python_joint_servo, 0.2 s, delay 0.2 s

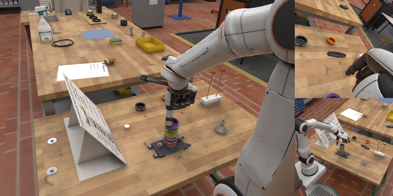R joints 0 -3 132 -58 35 69, 538 -69 181, 0 0 -100, 77 -63 0, 85, tips 21 -4 177, 22 142 178, 9 62 105, -14 57 94, -30 55 85. Torso joints 505. Base. Camera -100 295 725, 78 -30 -55, -34 -94 3
arm.servo_j([0.004, -0.058, 2.310, -1.016, 0.610, 1.206])
arm.gripper.move(0.085)
arm.move_thumb(0.021, -0.004, 0.177)
arm.move_index(0.022, 0.142, 0.178)
arm.move_middle(0.009, 0.062, 0.105)
arm.move_ring(-0.014, 0.057, 0.094)
arm.move_little(-0.030, 0.055, 0.085)
torso.move(0.505)
base.move(0.000, 0.000, 0.000)

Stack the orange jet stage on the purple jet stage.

arm.servo_j([0.083, 0.104, 2.105, -0.880, 0.550, 0.997])
arm.gripper.move(0.057)
arm.move_thumb(0.021, 0.017, 0.177)
arm.move_index(0.022, 0.121, 0.178)
arm.move_middle(0.008, 0.062, 0.105)
